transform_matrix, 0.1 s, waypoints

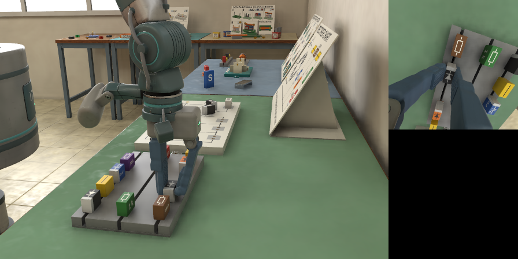R 387 -475 37, -1 0 -100, -84 54 1, 17. Base. Camera 221 -1076 356, 33 89 -32, 94 -35 -2
matrix: -0.539 -0.842 -0.007 0.387 -0.842 0.539 0.001 -0.475 0.003 0.007 -1.000 0.037; gripper: 0.017
base: 0.000 0.000 0.000

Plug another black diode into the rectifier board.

matrix: -0.538 -0.843 -0.004 0.389 -0.843 0.538 0.004 -0.476 -0.001 0.005 -1.000 0.041; gripper: 0.000
